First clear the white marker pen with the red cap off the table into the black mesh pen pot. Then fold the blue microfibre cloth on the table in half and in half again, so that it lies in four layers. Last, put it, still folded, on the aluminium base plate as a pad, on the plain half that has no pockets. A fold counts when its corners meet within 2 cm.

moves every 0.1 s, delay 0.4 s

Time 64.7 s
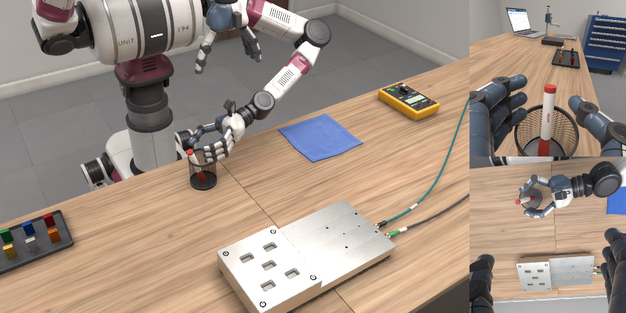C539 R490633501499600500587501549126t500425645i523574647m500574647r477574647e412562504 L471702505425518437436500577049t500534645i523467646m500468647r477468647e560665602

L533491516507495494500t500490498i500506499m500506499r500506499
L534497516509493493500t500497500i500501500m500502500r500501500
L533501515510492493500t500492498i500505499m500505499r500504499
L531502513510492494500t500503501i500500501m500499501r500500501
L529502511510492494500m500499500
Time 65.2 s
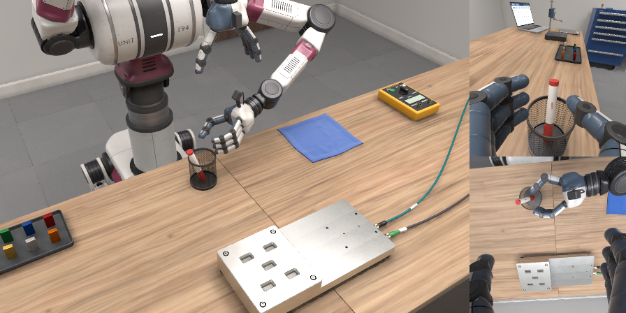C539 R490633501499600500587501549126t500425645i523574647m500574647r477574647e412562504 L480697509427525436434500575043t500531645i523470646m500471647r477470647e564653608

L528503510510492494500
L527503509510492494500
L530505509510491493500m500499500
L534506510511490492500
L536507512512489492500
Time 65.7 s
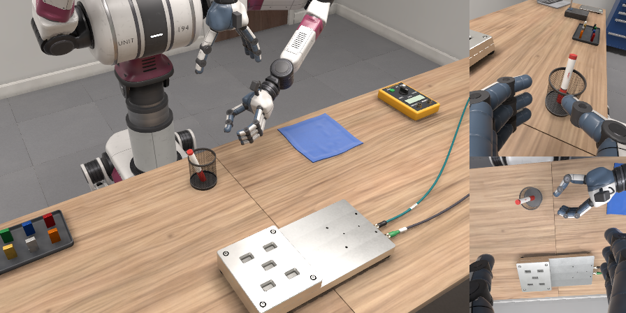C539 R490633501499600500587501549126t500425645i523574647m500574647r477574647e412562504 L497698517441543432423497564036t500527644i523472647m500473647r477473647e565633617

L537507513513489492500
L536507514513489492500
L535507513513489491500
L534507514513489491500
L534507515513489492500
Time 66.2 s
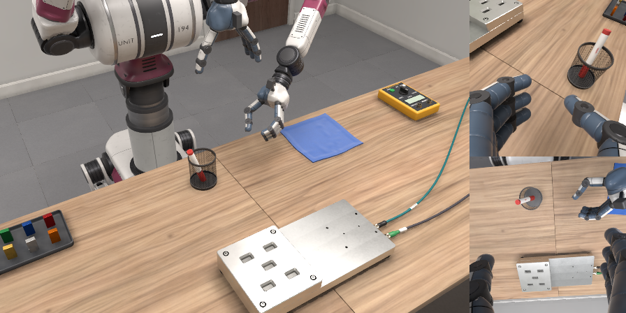C539 R490633501499600500587501549126t500425645i523574647m500574647r477574647e412562504 L514700522459561433413496549039t500529645i523472647m500472647r477472647e564613617

L534506516512489494500
L534506517512488495500
L533507519512487497500
L532507520512487499500
L531507521512487500500
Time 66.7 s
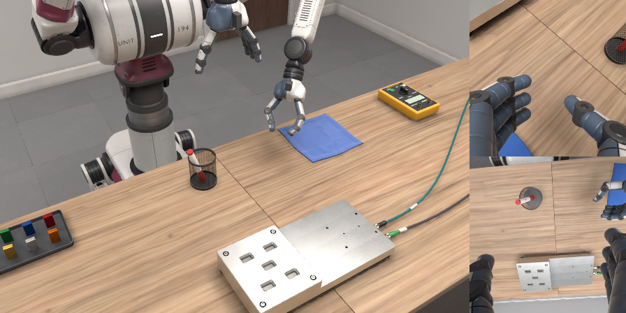C539 R490633501499600500587501549126t500425645i523574647m500574647r477574647e412562504 L533704530481579442405500530039t500529645i523472647m500472647r477472647e558593608

L530506522512486499500
L529506523512486499500
L529506523511487500500
L529507524511487500500
L529508524511486500500
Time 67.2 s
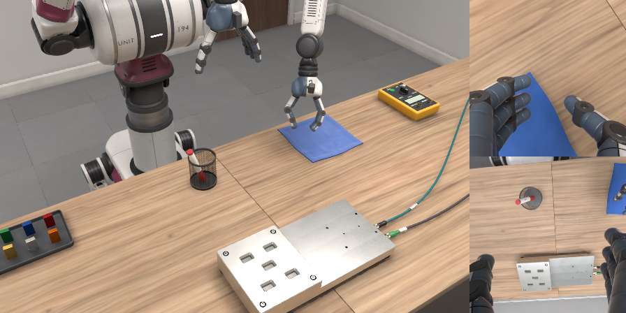C539 R490633501499600500587501549126t500425645i523574647m500574647r477574647e412562504 L550708540496590457400499508039t500529645i523472647m500472647r477472647e553583599

L527509523512486500500
L526510522512486500500
L525513521511487500500
L523515521511487500500
L520519519509488500500e506519478
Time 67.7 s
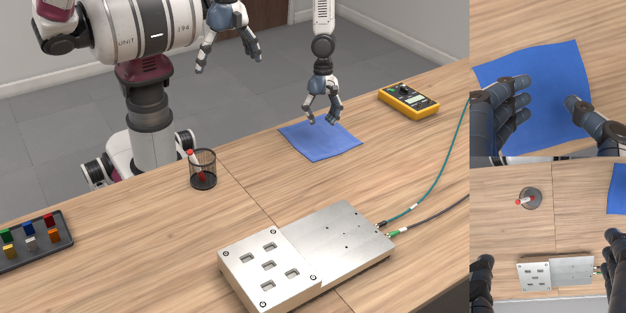C539 R490633501499600500587501549126t500425645i523574647m500574647r477574647e412562504 L566711553504597476402500483039t500529645i523472647m500472647r477472647e549580589

L517521516507490501500
L512520513505493501500
L508517509503496501500
L504510504502498500500
hold
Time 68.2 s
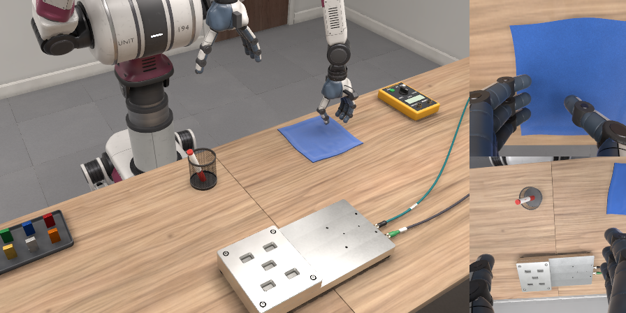C539 R490633501499600500587501549126t500425645i523574647m500574647r477574647e412561504 L579719564507600497409505460039t500529645i523472647m500472647r477472647e550586574

hold
hold
hold
L500501500
L499503500
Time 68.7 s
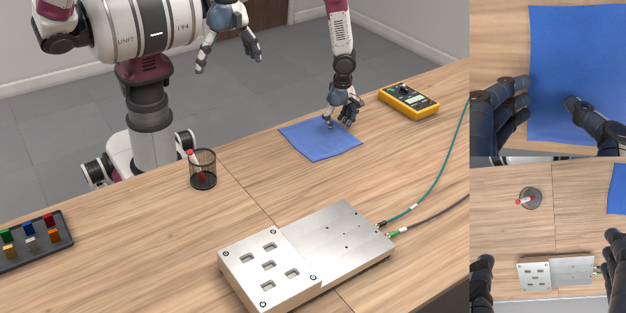C539 R490633501499600500587501549126t500425645i523574647m500574647r477574647e412561504 L583726568505600503412506454039t500529645i523472647m500472647r477472647e553593571

L499505499
L499506499
L499506500
L499506500
L500506500
L500506500
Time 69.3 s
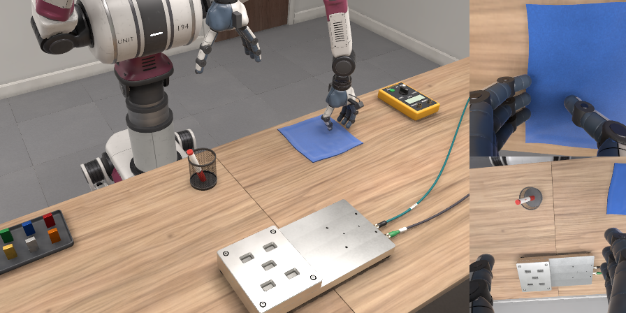C539 R490633501499600500587501549126t500425645i523574647m500574647r477574647e412561504 L582727568506600503412506454039t500529645i523472647m500472647r477472647e553594571

L500506500
L500506499
L500500500t500501500
hold
hold
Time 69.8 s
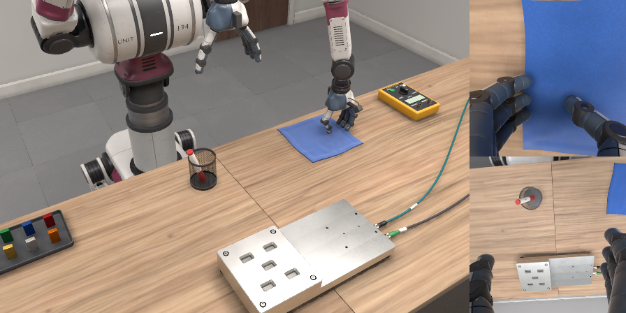C539 R490633501499600500587501549126t500425645i523574647m500574647r477574647e412561504 L582730568505600503412506454039t500529645i523472647m500472647r477472647e554596570

L500500500t500502501
hold
hold
hold
L500501500
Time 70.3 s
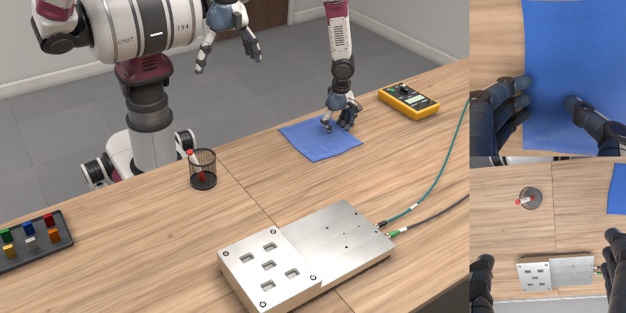C539 R490633501499600500587501549126t500425645i523574647m500574647r477574647e412561504 L582730568505600503412506454039t500529645i523472647m500472647r477472647e554596571

L500502500
Lt500502500
L500502500
hold
L500502500
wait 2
Lt500496501i500506500m500505500r500506500
Lt500496500
L500503500t500496500m500505500r500506499
Lt500495500i500506500m500505500r500506500
L501502501t500495500i500506500m500505500r500506500
Li500506500m500505500
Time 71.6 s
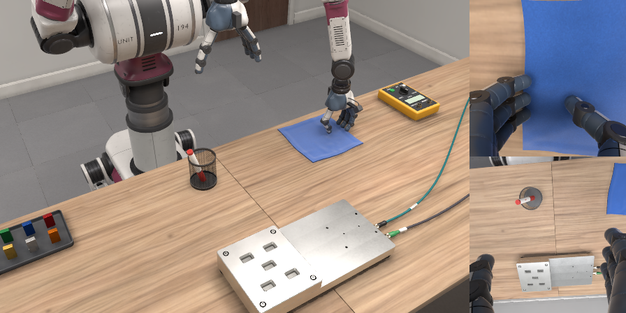C539 R490633501499600500587501549126t500425645i523574647m500574647r477574647e412561504 L582730568505600503412506454039t500529645i523473647m500473647r477473647e554597571

Lt500495500i500506500m500505500r500506500
Lt500495500i500506499m500505500r500506499
Li500506499m500505500r500506499
L501503500t500495500i500506500m500505500r500506500
Li500505500m500505500r500505500
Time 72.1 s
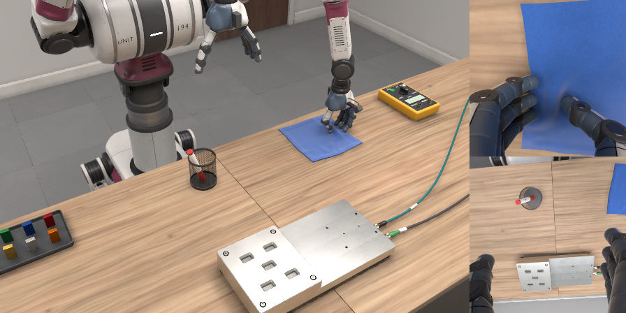C539 R490633501499600500587501549126t500425645i523574647m500574647r477574647e412561504 L582730568505600503412506454027t500524645i523482647m500480647r477482647e554597571

Lt500496500i500505500m500505500r500505500
L500502501t500496500i500506500m500505500r500505500
L500502501t500496500i500505500m500505500r500505500
Lt500496500i500505500m500505500r500505500
Lt500496501i500506500m500505500r500506500
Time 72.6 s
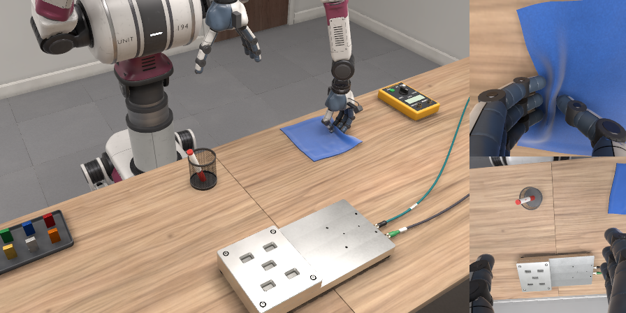C539 R490633501499600500587501549126t500425645i523574647m500574647r477574647e412561504 L582730568505600503412506454014t500519645i523489647m500487647r477489647e554597570

Lm500505500r500506500
L500503501t500499500m500506500
Lt500498499i500502499m500503499r500502499
Lt500491497i500505498m500506497r500504498
L500503500t500485494i500508497m500509496r500507497
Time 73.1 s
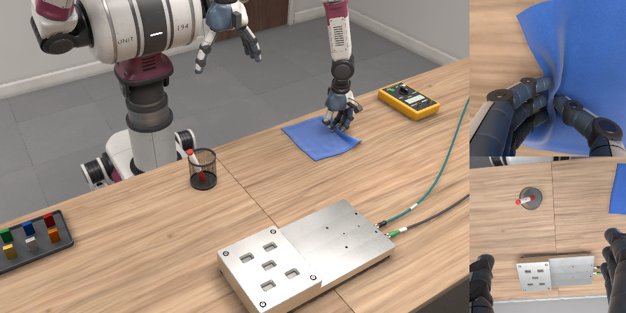C539 R490633501499600500587501549126t500425645i523574647m500574647r477574647e412561504 L582730568506600503412506454005t500516645i523496647m500493647r477496647e554597570

Lt500481492i500509496m500511495r500508496
hold
hold
hold
Li500502499
